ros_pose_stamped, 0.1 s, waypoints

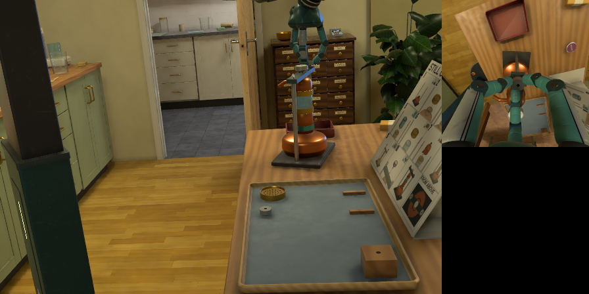R 646 -51 263, 0 0 -100, 15 -99 0, 20, tips 0 -15 152, 20 11 152, -15 8 152. Base. Camera -283 -1184 484, 46 83 -30, 86 -50 -9
pose: {position: {x: 0.6458, y: -0.0512, z: 0.2626}, orientation: {x: -0.997, y: -0.073, z: 0.002, w: 0.001}}
gripper: {position: 0.0196}
thumb: {thumb_x: 0.0000, thumb_y: -0.0146, thumb_z: 0.1517}
index: {index_x: 0.0198, index_y: 0.0114, index_z: 0.1521}
middle: {middle_x: -0.0146, middle_y: 0.0085, middle_z: 0.1523}
base: {forward: 0.0000, left: 0.0000, turn_left: 0.000}

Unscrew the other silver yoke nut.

pose: {position: {x: 0.6489, y: -0.0514, z: 0.2633}, orientation: {x: -0.997, y: -0.071, z: -0.002, w: -0.001}}
gripper: {position: 0.0207}
thumb: {thumb_x: 0.0000, thumb_y: -0.0154, thumb_z: 0.1516}
index: {index_x: 0.0206, index_y: 0.0113, index_z: 0.1521}
middle: {middle_x: -0.0154, middle_y: 0.0083, middle_z: 0.1522}
base: {forward: 0.0004, left: 0.0000, turn_left: 0.000}
